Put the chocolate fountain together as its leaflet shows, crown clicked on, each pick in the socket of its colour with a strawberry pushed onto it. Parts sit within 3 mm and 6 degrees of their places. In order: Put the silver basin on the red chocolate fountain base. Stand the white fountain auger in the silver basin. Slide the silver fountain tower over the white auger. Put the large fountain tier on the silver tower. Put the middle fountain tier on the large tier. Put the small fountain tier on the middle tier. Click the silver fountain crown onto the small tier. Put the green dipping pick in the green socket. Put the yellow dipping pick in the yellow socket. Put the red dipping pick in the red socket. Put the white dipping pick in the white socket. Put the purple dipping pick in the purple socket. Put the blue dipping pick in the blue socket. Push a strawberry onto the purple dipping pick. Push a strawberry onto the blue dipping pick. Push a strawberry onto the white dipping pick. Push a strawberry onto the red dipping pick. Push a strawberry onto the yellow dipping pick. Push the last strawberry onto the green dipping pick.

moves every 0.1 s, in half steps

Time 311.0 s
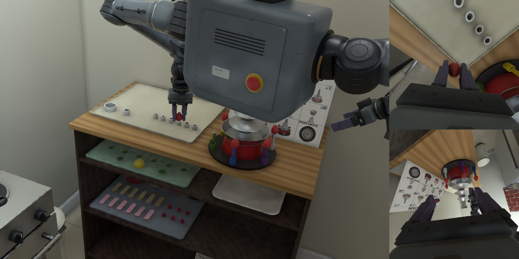C528 R628651550442564550435500424094e676555457 L492693616500600501598500520029e433581600

L524480487500464500500
L522484485498462500500
L525488483498462500500
L526492479500464500500
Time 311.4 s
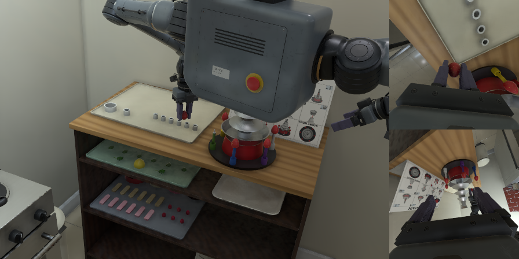C528 R628651550442564550435500424094e676555457 L496689613500600500590500544029e434581602

L526494477500464500500
L528496478500464500500
L528496480500464500500e520504517
L528496478500462500500e522504520
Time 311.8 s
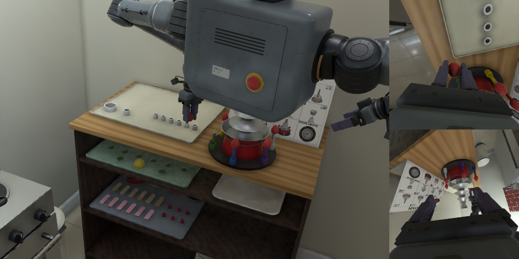C528 R628651550442564550435500424094e676555457 L502688608500600500574500567029e438583605

L528496480500462500500
L526496477500464500500
L526496477500464500500
L528498478500462500500
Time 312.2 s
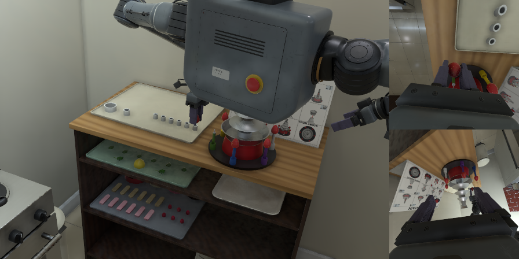C528 R628651550442564550435500424094e676555456 L509687603500600501549500587029e443585609

L525496481500462500500
L527496482498464500500
L529496482498464500500
L531496481500462500500
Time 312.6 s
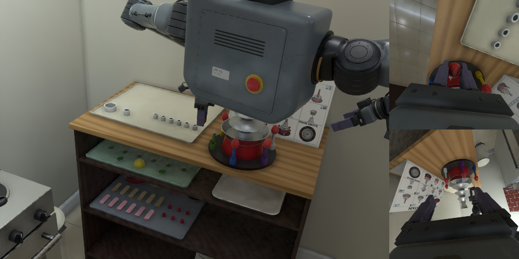C528 R628651550442564550435500424094e676555456 L515687599500600500523500597029e449587612

L539500483500462500500
L545504486500464500500
L546506490500468500500
L539504493500474500500
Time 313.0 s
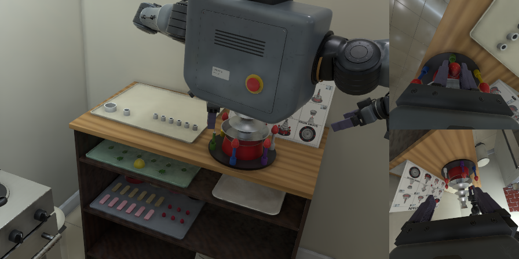C528 R628651550442564550435500424094e676555456 L525687596500600500497500600029e459591617

L528502494500480500500
L518502494500486500500
L509500496
L502500499
